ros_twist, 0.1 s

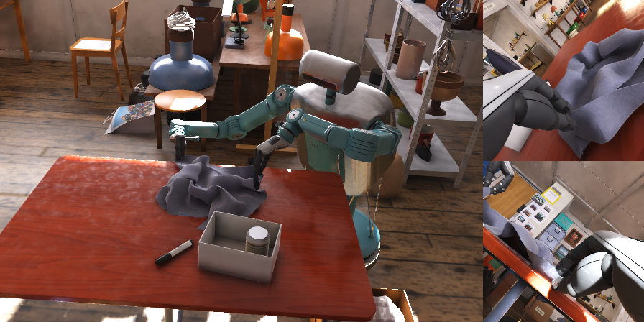R 672 -344 752, 50 68 -54, 32 44 84, 0, tips 15 41 125, 22 55 126, 4 52 126. L 578 2 833, 27 -2 -96, -96 9 -27, 0, tips 15 -40 126, 22 -53 126, 4 -52 127. Camera 1559 921 1684, -59 -61 -52, -74 67 5

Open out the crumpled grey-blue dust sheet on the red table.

right_twist: {linear: {x: -0.029, y: 0.029, z: 0.163}, angular: {x: -0.29, y: 0.05, z: -0.56}}
right_gripper: {position: 0.000}
right_thumb: {thumb_x: 0.000, thumb_y: 0.000, thumb_z: 0.000}
right_index: {index_x: 0.000, index_y: 0.000, index_z: 0.000}
right_middle: {middle_x: 0.000, middle_y: 0.000, middle_z: 0.000}
left_twist: {linear: {x: 0.081, y: 0.053, z: 0.129}, angular: {x: -0.01, y: -0.18, z: -0.14}}
left_gripper: {position: 0.000}
left_thumb: {thumb_x: 0.000, thumb_y: 0.000, thumb_z: 0.000}
left_index: {index_x: 0.000, index_y: 0.000, index_z: 0.000}
left_middle: {middle_x: 0.000, middle_y: 0.000, middle_z: 0.000}
